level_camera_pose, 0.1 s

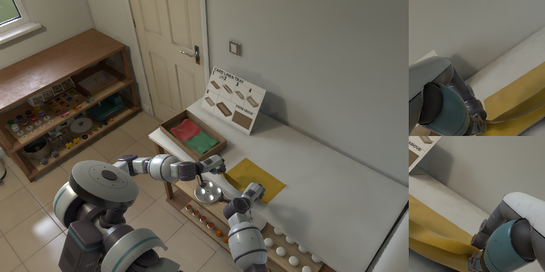R 179 1412 971, 30 89 34, 59 -45 67, 0, tips 21 47 155, 30 67 156, 5 65 156. L 10 1405 1142, 34 89 30, -67 45 -58, 0, tips 21 -50 154, 30 -65 156, 5 -61 155. Base. Camera 2293, -4 71 71, 100 6 0
R545853493530589534559455567000t500500500i500500500m500500500 L502851536534589530433545442000t500500500i500500500m500500500 B500500500

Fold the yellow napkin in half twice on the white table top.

R548850495524593527562463570000t501516495i499490497m501494497 L506848538528593523430536439000t501487496i499511496m500502499
